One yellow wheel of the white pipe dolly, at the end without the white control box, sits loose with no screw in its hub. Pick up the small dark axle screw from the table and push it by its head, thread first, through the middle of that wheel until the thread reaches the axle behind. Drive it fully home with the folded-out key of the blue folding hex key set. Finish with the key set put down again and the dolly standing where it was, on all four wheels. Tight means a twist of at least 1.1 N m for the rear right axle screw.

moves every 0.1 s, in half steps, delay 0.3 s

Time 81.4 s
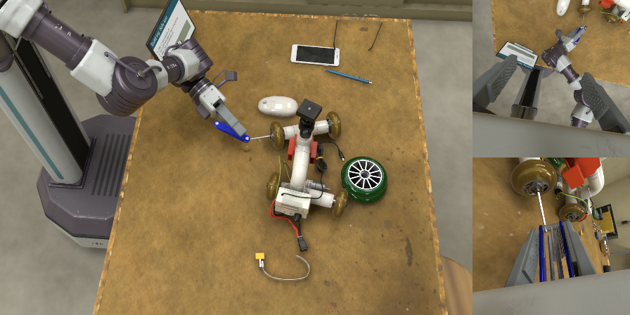C560 R498760417567537435507410457036e437696410 L486652458500600500491500400104e433571505

R493496503
R490498500
R487496501
R490496500
hold
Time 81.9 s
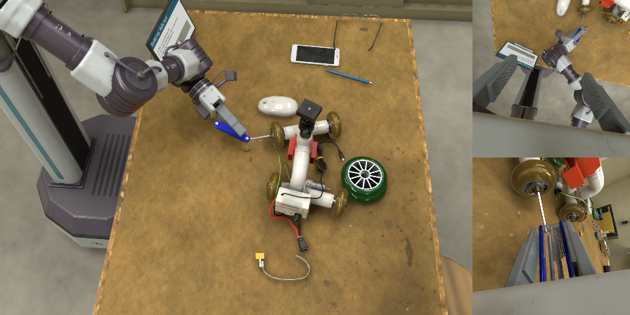C560 R498760418567537436507410457036e437696409 L486652458500600500491500400104e433571505

hold
hold
R499498504
hold
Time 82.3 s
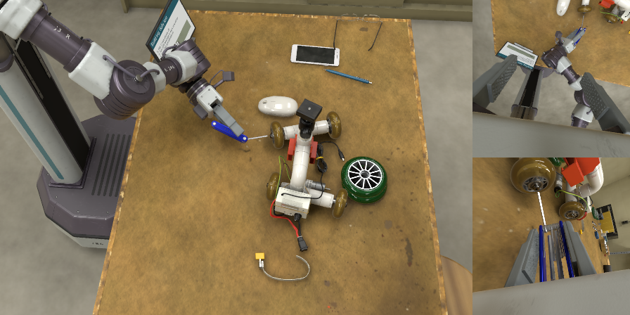C560 R497760417567537436507410457036e436697408 L486652458500600500491500400104e432571505

R502496504
R502496501
R503496502
R503496502
R503496502
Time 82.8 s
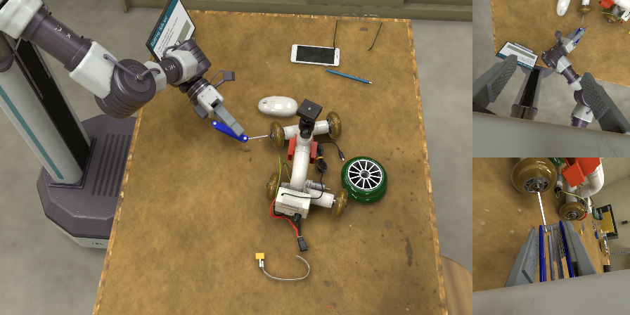C560 R497760418567537436507410457036e436696409 L486652458500600500491500400104e432571505

R501498503
hold
R499496504
hold
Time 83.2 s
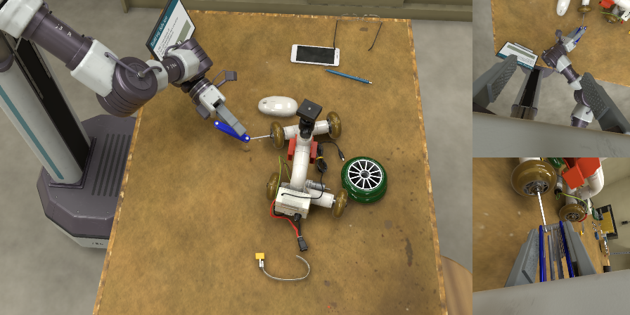C560 R498760418567536435507410457036e437696409 L486652458500600500491500400104e432571505

hold
R496496502
R494496501
R490496500
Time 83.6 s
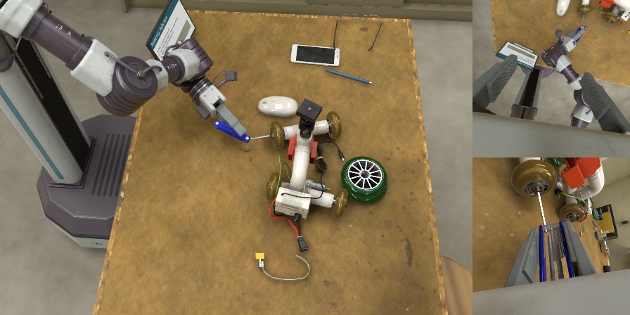C560 R498760418567537435508410457036e437696410 L486652458500600500491500400104e433571505

R488496499
R490498500
hold
hold
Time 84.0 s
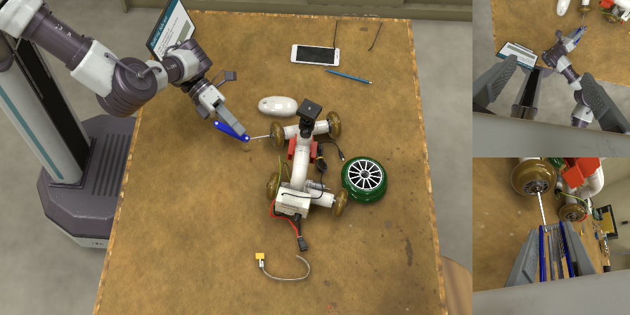C560 R498760418567537436508410457036e436696409 L486652458500600500491500400104e433571505

hold
R499498504
R498498506
R501498506
R503496502
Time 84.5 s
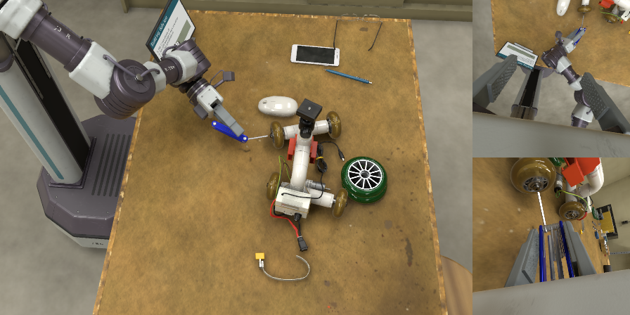C560 R497760417567537436507410457036e436697408 L486652458500600500491500400104e432571505

hold
R501496503
R502498504
hold
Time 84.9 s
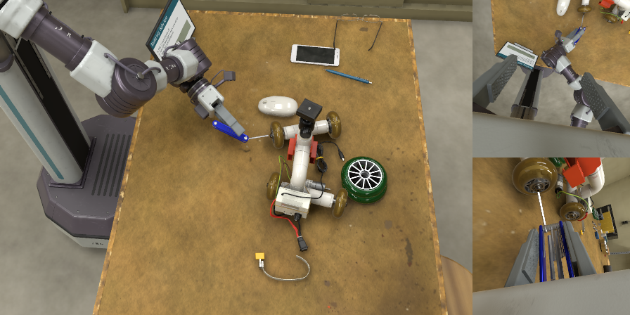C560 R498760418567536435507410457036e436696409 L486652458500600500491500400104e432571505

R501496503
hold
hold
R496496502500498500500
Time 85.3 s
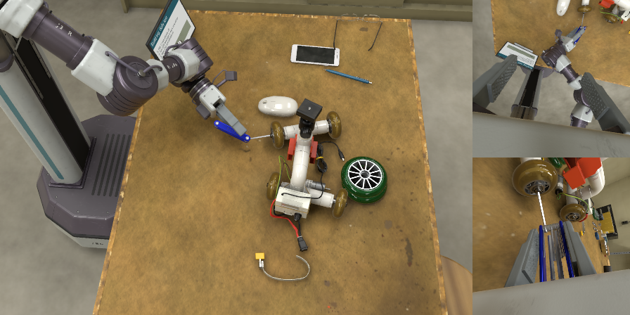C560 R498760418567537435507410457036e437696410 L486652458500600500491500400104e432571505

R494496501
R490496500
R487498501
R490498500
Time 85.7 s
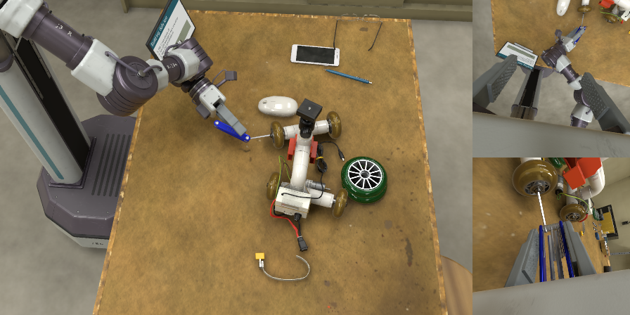C560 R498760418567537436508410457036e437696410 L486652458500600500491500400104e433571505

R494496501
hold
hold
hold
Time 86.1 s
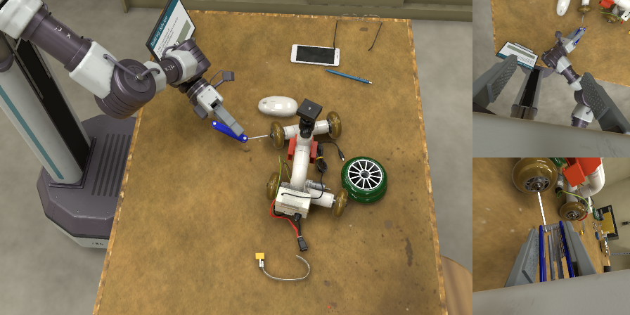C560 R497760418568537436508410457036e436696409 L486652458500600500491500400104e432571505

R499498502
R501498503500502500500
R503496502
R503496502
R503496502
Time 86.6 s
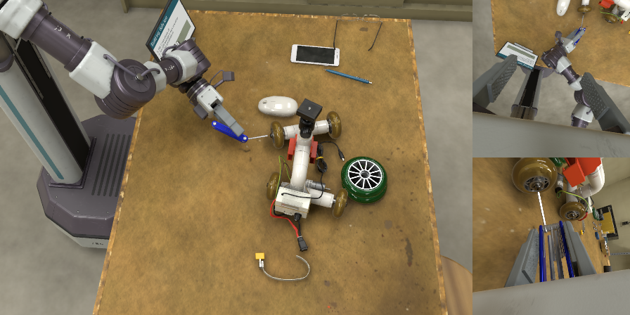C560 R497760418567537436508410457036e436696409 L486652458500600500491500400104e432571505

R502496504
R502496504
R502496504
hold
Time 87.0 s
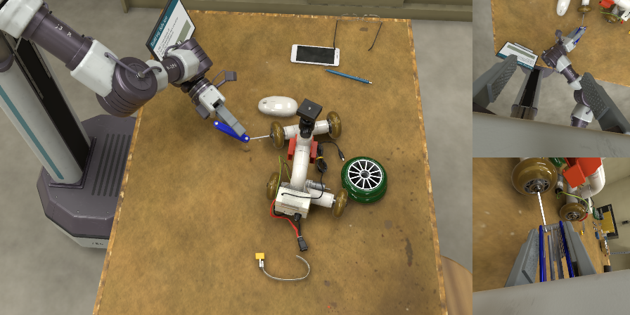C560 R498760418567537435508410457036e437696409 L486652458500600500491500400104e432571505

hold
hold
R496498502
R494498501
R490496500
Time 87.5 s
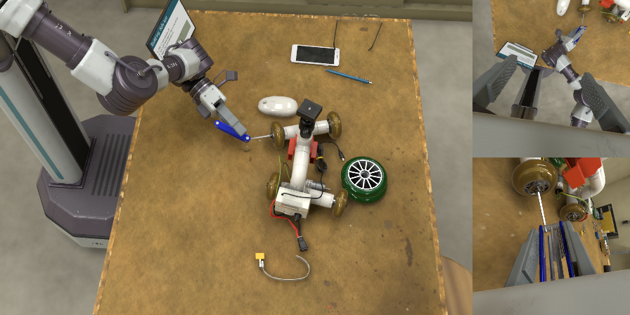C560 R499760418567537435508410457036e437696410 L486652458500600500491500400104e433571505

R487496501
hold
hold
R497496501
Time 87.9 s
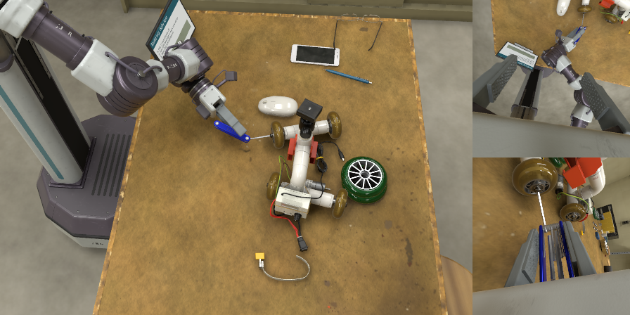C560 R498760418567537436508410457036e437696409 L486652458500600500491500400104e433571505

hold
hold
hold
hold
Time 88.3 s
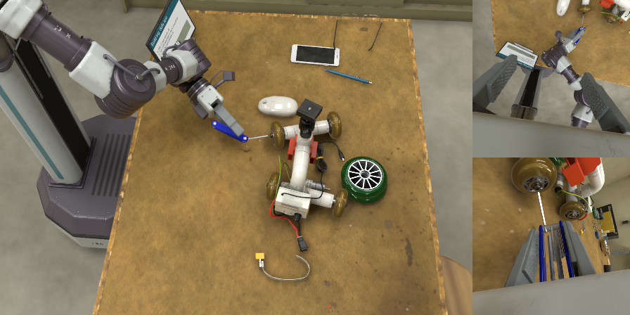C560 R497760418567537436508410457036e436697409 L486652458500600500491500400104e432571505

R496498502
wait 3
R499496502497500501500
R501496503496500499500
R502496504
R502496504
